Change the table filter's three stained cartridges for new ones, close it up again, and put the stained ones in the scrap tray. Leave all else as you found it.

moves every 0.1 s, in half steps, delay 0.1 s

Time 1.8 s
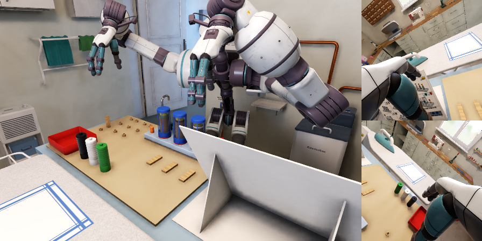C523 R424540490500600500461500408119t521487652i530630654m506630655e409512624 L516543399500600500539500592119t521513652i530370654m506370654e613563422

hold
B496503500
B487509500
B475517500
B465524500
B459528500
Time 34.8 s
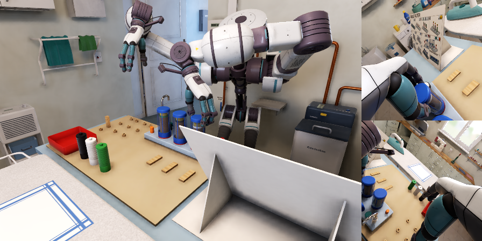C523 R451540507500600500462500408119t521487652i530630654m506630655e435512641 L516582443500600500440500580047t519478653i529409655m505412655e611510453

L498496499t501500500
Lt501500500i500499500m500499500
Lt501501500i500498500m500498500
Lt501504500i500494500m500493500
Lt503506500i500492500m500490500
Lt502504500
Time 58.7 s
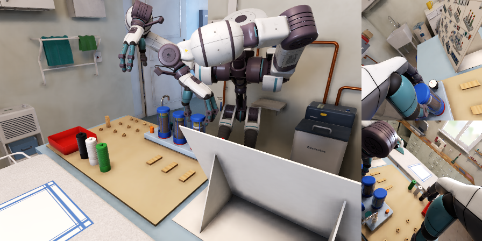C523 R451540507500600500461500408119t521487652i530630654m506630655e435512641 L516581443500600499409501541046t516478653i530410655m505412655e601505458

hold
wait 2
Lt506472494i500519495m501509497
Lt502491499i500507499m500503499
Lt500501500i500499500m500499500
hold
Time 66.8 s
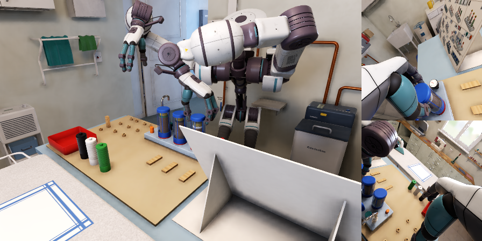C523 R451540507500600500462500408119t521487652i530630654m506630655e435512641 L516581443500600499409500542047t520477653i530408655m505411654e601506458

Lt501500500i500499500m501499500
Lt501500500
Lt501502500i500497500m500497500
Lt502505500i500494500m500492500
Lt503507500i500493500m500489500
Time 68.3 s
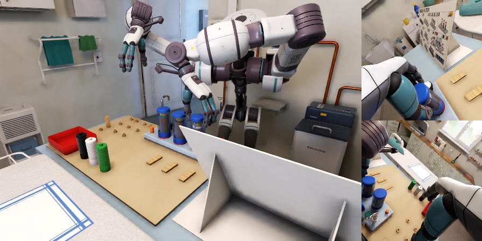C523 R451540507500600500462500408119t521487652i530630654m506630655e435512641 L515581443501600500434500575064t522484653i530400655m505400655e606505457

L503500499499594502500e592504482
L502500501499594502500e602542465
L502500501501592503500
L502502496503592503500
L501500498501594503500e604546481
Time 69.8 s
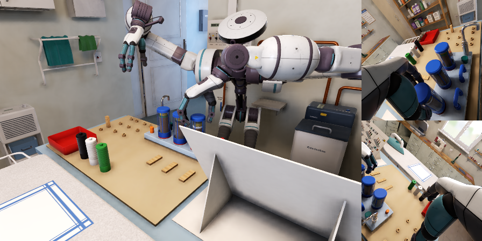C523 R451540507500600500462500408119t521487652i530630654m506630655e435513640 L516582443500600500600500509064t522484653i530400655m505400655e655533444

hold
Lt500497500i500502500m500503500
Lt500494500i500505500m500505500
Lm500505500
Lt500496500i500505500m500505500
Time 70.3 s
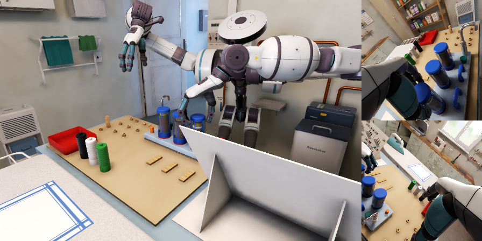C523 R451540507500600500462500408119t521487652i530630654m506630655e435513640 L516581443500600500600500509057t522480653i530403655m505403655e655534444

Lt500501500i500505500m500505500
Li500505500m500505500
Li499500500m500505500
Li500499500m500505500
L500500500500498500500m500505500
L500500500500492500500t500496500i500503500m500501500
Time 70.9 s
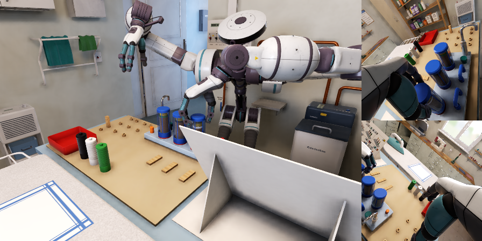C523 R451540507500600500462500408119t521487652i530630654m506630655e435513640 L515581443500600500600500509052t522481653i530406655m505411655e655534444

L502498501500482500500t501483498i500512498m501505498
L502498501500472500500t502470494i500520496m501509497
L500496500500464500500t503465491i499523494m501512495
L500496500500456500500e496460509
L500496500498448499500t504464491i499524494m500514496e489454511
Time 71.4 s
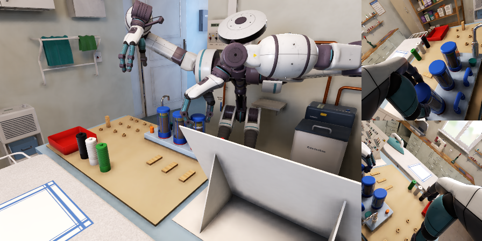C523 R451540507500600500462500408119t521487652i530630654m506630655e435513640 L516581442500600501596500529047t521478653i530409655m506413654e655530445

L500496500498444499500e478456510
L500496500498442499500e472460510
L499496502498440499500e464460509
L499498502498440499500e456462507
L497498501498442499500e449462509
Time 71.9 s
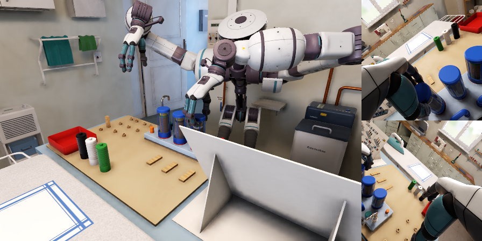C523 R451540507500600500462500408119t521487652i530630654m506630655e435512640 L516581443500600501568500573046t521478653i530409655m505414655e649519448

L497498501498442499500e444466509
L497498501498442499500e440494498
L497498501499440497500e437508495
L496498500499440497500e432498502
L496498500499442497500e432486508
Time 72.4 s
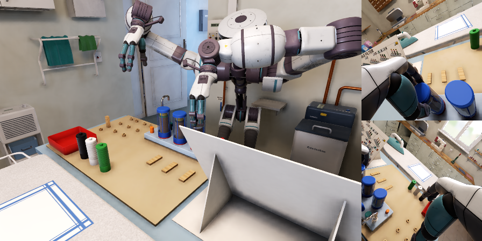C523 R451540507500600500462500408119t521487652i530630654m506630655e435512641 L516581443499600501519500598046t520478653i530410655m505414655e635515448

L496498500499442497500e434482511
L496498498499440497500t507463490e434472518
L496498498499440497500e435474520
L496498498501442498500e439486516
L496498498501442498500e443498511
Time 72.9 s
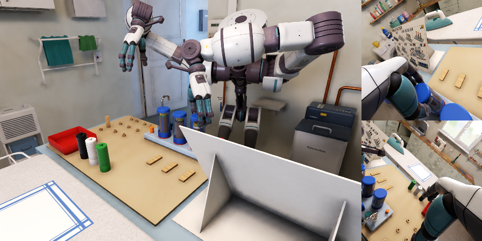C523 R451540507500600500461500408119t521487652i530630654m506630655e435512640 L516581443499600500464500593046t520478653i530410655m505414655e619510452

L496498498499442497500e444504509
L495498496501442498500e448494515
L495498496501446498500e455484520
L495496496500454500500e462476523
L495494496500464500500e468474524
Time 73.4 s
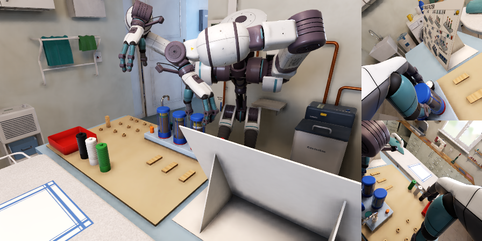C523 R451540507500600500461500408119t521487652i530630654m506630655e435512641 L516581443500600500421500562046t519478653i530410655m505414655e606509455

L495494496500472500500e478484517
L495494496500482500500t509463490
L497494497503492499500
hold
L502500501500500500500
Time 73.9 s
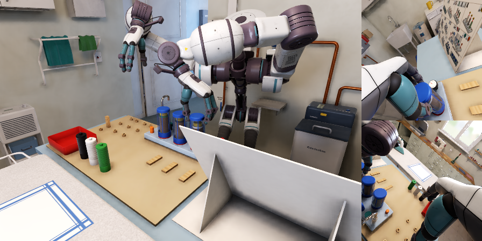C523 R451540507500600500461500408119t521487652i530630654m506630655e435512640 L515580442500600500409500542046t525478653i530409655m505415654e601505458

Lt501463490m501510496
L500498500
hold
hold
L500498500500502500500t500468492i499521495m501509497
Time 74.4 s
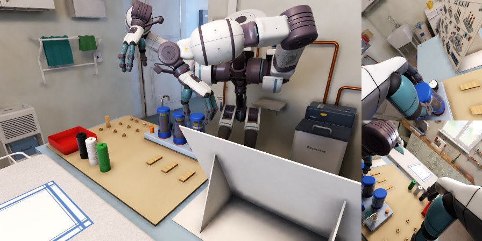C523 R451540507500600500462500408119t521487652i530630654m506630655e435512640 L515580443500600500409500542046t525478653i530409655m505415654e601505458

L502496501500504500500t500471493i499519495m501508497
L502492501500506500500t500472494i499518496m501508498
L503488503500508500500t500474494i499517496m501507498
L503484503500512500500t500475495
L501480503500514500500t500476495
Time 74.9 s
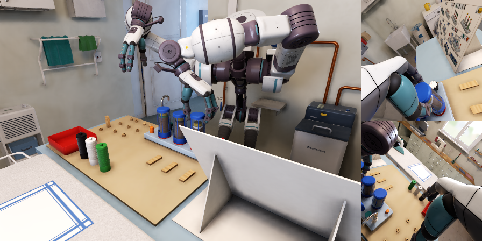C523 R451540507500600500462500408119t521487652i530630654m506630655e435512640 L516578443500600500411500546046t524478653i530409655m505414655e602505459

L502472501500516500500t499476495i499517496
L503466499500520500500i499516497
L503464497500524500500t500477496
L503464499500524500500e524476506
L500464500499524502500e523476507
